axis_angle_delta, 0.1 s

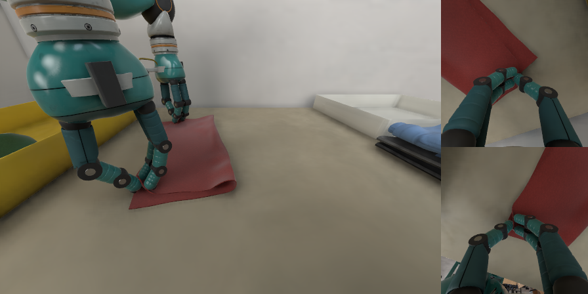R 347 105 23, 5 -6 -100, 67 -74 7, 0, tips 0 -10 147, 12 7 148, -12 7 148. L 608 121 22, -4 -6 -100, 64 77 -7, 0, tips 0 6 147, 12 -4 148, -12 -6 147. Base. Head 0 29. Camera 186 0 154, 88 0 -48, 0 -100 0

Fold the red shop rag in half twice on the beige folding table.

right position: 0.0 0.0 0.2; thumb: 0.0 1.7 -0.8; index: 0.0 -1.3 -0.6; middle: 0.0 -1.4 -0.7
left position: 0.1 0.0 0.1; rotation: 0.30 -0.92 0.27 0.1; gripper: 0.0; thumb: 0.0 -1.6 -0.8; index: 0.0 1.3 -0.6; middle: 0.0 1.1 -0.5
head: 0.0 0.1
